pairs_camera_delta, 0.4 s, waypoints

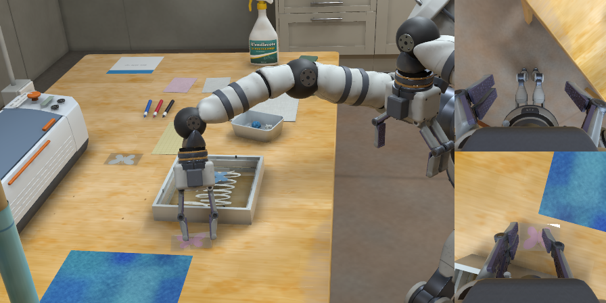R -60 170 1245, 8 100 5, -99 8 -6, 46. L 330 14 1071, 7 87 49, -57 -36 74, 120. Camera 773, -8 -87 -48

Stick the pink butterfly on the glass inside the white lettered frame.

R: position x=+6 y=+1 z=+2 rotation rx=-1.0 ry=+0.9 rz=-1.4 | L: position x=+0 y=+0 z=+0
